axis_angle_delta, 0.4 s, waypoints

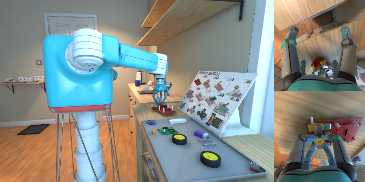R 468 104 870, 0 0 -100, -63 -77 0, 18, tips 0 -15 123, 15 0 122, 0 16 123, -16 0 122. L 551 258 913, 0 0 -100, 96 27 0, 126, tips 0 73 123, 72 0 123, 0 -73 123, -72 0 123. Base. Camera 63 -761 1111, 27 95 -17, 96 -27 -1

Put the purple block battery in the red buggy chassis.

right position: 0.0 0.0 -0.1; gripper: 0.3; thumb: -0.1 1.9 -1.1; index: -2.8 0.1 -1.9; middle: -0.2 -2.9 -1.9; ring: 2.8 0.1 -1.8
left position: 0.0 0.0 0.0; thumb: 0.0 0.0 -0.1; index: 0.0 0.0 0.0; middle: 0.0 0.0 0.0; ring: 0.0 0.0 0.0
base: 0.0 0.0 0.0
